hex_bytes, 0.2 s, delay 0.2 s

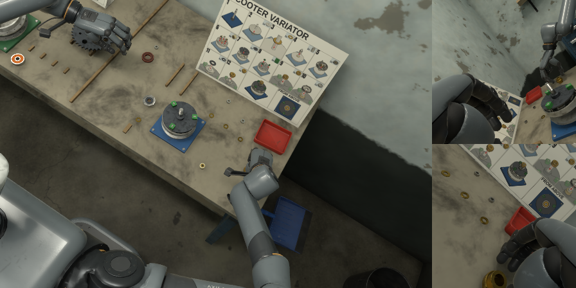R 294 1070 375, 0 100 0, 36 0 93, 39, tips 17 19 123, 26 75 124, 6 75 124, -13 40 64. L -136 920 668, 52 84 -13, -82 54 21, 31, tips 17 -23 123, 26 -70 124, 6 -71 125, -15 -71 121. Base. Camera 1106, 16 91 38, 99 -17 0

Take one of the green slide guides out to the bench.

8008027CF800800800967800800800800800800800800800800800800800800800800800800AE0800800800800800800800800800800800800800800800
